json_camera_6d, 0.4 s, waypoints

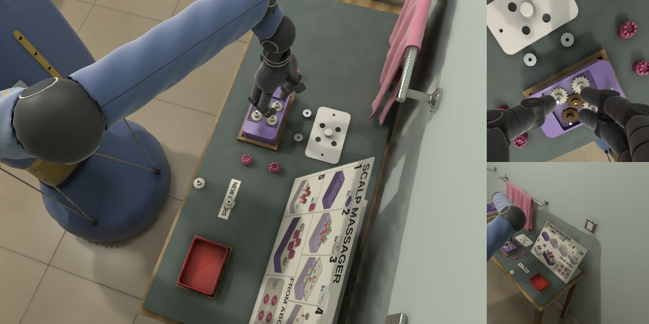R 84 -159 1131, 6 38 92, -77 60 -20, 29, tips 0 -26 176, 15 25 178, -15 25 178. Camera 1114, -5 -37 -93
{"arm": {"position": [0.084, -0.159, 1.131], "rotation": [0.633, 0.700, -0.331, -0.772, 0.605, -0.198], "gripper": 0.029, "thumb": [0.000, -0.026, 0.176], "index": [0.015, 0.025, 0.178], "middle": [-0.015, 0.025, 0.178]}}

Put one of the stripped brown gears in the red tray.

{"arm": {"position": [0.058, -0.162, 1.147], "rotation": [0.628, 0.707, -0.325, -0.776, 0.598, -0.199], "gripper": 0.028, "thumb": [0.000, -0.027, 0.176], "index": [0.015, 0.025, 0.178], "middle": [-0.015, 0.024, 0.178]}}
